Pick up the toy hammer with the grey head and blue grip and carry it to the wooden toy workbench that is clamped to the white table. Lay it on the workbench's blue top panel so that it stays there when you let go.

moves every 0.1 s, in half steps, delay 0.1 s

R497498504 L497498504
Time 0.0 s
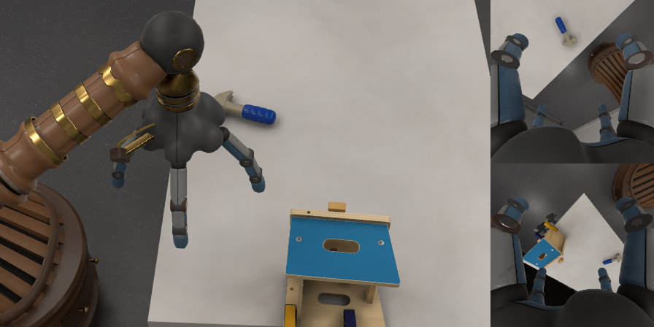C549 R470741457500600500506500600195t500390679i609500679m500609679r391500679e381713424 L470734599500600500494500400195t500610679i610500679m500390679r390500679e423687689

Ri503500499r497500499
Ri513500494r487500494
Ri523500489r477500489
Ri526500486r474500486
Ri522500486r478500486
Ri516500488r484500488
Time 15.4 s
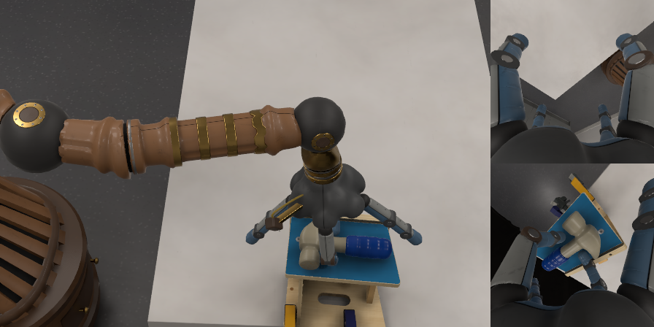C549 R529785458513599495513503599044t500468679i641500662m500531679r360500663e414715459 L514733636500600500494500400195t500610679i610500679m500390679r390500679e424685686

R488450503r495500496
R485434505
R477418507e495462494
R465412510e490458485
R453422513e483464475
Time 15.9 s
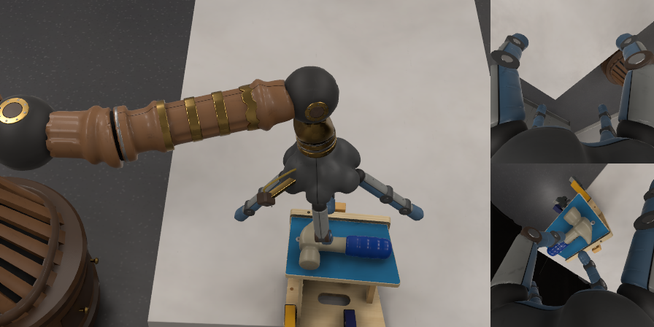C549 R526768459514599494513504599044t500468679i645500658m500531679r354500658e412708454 L514733636500600500494500400195t500610679i610500679m500390679r390500679e424684686

R447442514e476476469
R455460513
R469480508
R483492506
hold
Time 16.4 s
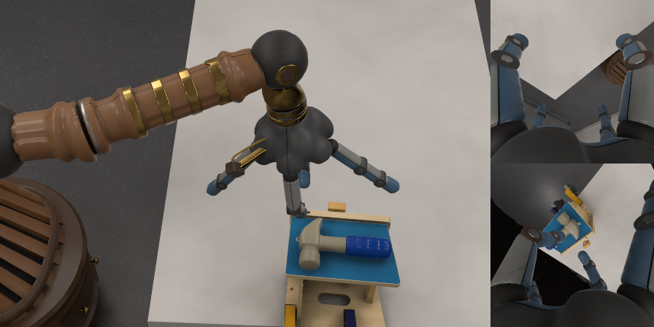C549 R515756462514599494513504599044t500468679i646500658m500531679r354500658e403701444 L514733636500600500494500400195t500610679i610500679m500390679r390500679e424684686

R497498504501498502500
hold
hold
hold
hold
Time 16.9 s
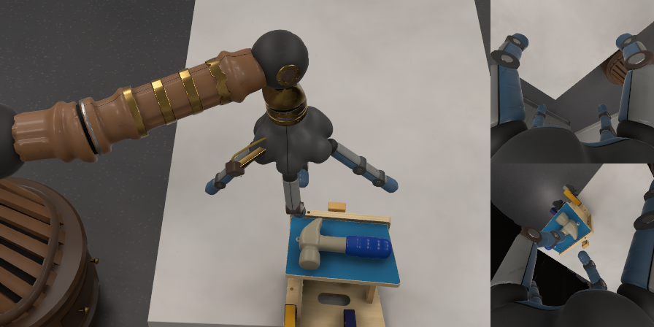C549 R515756462513599495512504599044t500468679i646500658m500531679r354500658e403701444 L514733636500600500494500400195t500610679i610500679m500390679r390500679e424684686

hold
hold
hold
hold
hold
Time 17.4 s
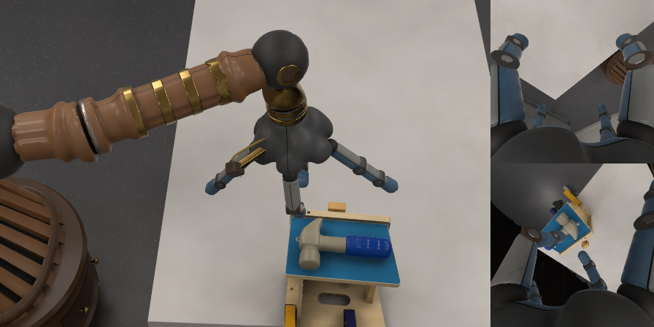C549 R515757462513599495512504599044t500468679i646500658m500531679r354500658e403701444 L514733636500600500494500400195t500610679i610500679m500390679r390500679e424684686

hold
R498498501
hold
hold
R496498502
done
